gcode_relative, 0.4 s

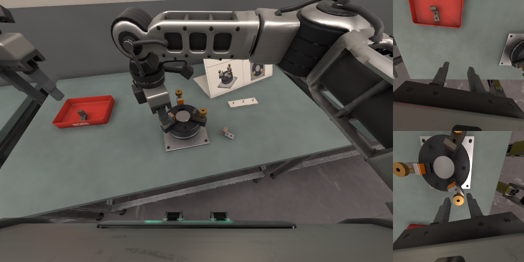R 376 103 998, 1 0 -100, -90 -43 -1, 38. L 369 369 1083, 0 0 -100, -1 -100 0, 45. Base. Head 0 55. Camera 112 0 1295, 57 0 -82, 0 -100 0

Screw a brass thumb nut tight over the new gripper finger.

T1 G91 G1 X0.0 Y0.0 Z0.0 A0.0 B0.0 C0.0 S29.7
